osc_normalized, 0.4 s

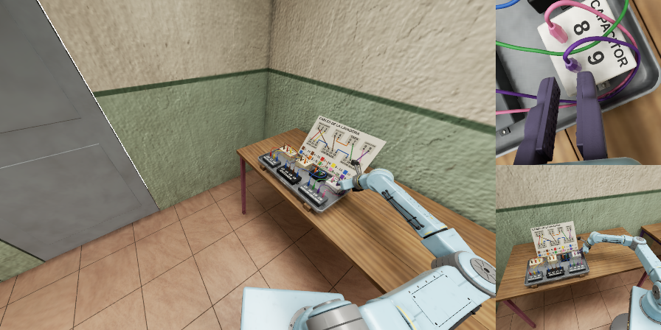R 644 -263 118, 62 25 -74, 37 -93 -1, 16. Base. Camera 25 190 738, 76 5 -65, 6 -100 0

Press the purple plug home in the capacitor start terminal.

[0.067, 0.024, -0.082, 0.000, 0.000, 0.000, 0.57, 0.000, 0.000, 0.000]
